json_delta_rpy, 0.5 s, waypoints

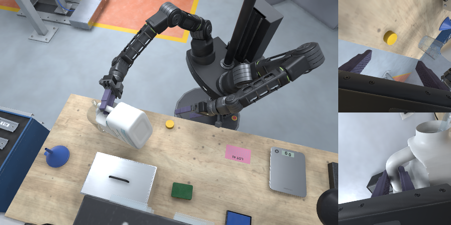R 762 88 1195, 61 79 10, -11 21 -97, 24. L 427 203 1013, 58 -50 -64, 65 -17 74, 110. Camera 751 589 1983, -24 -40 -89, -86 51 0

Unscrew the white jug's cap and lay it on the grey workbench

{"right": {"position": {"x": -0.2, "y": 0.1, "z": 2.6}, "rotation": {"roll": 1.3, "pitch": 0.4, "yaw": 0.0}, "grip": 0.00}, "left": {"position": {"x": -0.3, "y": 0.1, "z": 0.1}}}
